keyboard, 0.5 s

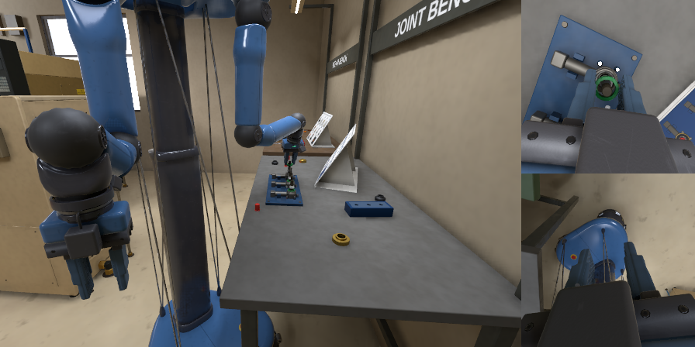R -239 276 299, 0 100 0, -93 0 -36, 38. L 146 320 1166, -7 93 37, 98 0 18, 29. Base. Camera 424, 0 31 95, 100 0 0

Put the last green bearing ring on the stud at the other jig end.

L> f39 x29
